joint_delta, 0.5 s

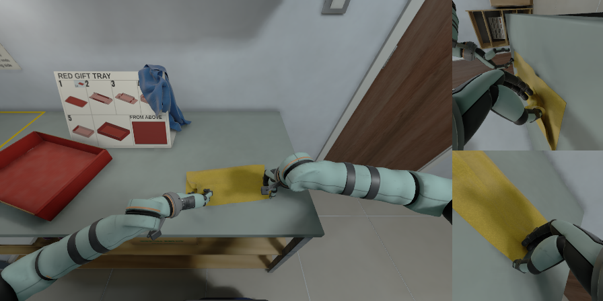R joints 65 58 -68 119 71 -87 97, 472 -142 807, -17 0 -98, 98 14 -17, 28, tips 13 19 105, 18 60 106, 3 59 105. L joints 29 47 -43 126 37 -52 -20, 460 90 806, 74 0 -67, -2 100 -2, 28, tips 13 -19 104, 18 -60 105, 3 -60 105. Torso joints 196. Base. Head 0 36. Camera 177 0 1316, 68 0 -73, 0 -100 0

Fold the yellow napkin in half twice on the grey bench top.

R512503504502518492501501t500500500i500500500m500500500 L581548503505672439550501t500500500i500500500m500500500 B500500500 E501501
